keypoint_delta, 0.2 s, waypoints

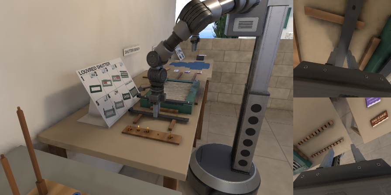R 459 207 1780, 0 100 0, 60 0 80, 54. L 50 421 843, 0 100 0, 35 0 94, 30. Base. Camera 446, 0 37 93, 100 0 0

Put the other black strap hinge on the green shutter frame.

R500500500 L502475506489500472510500528 B500500500
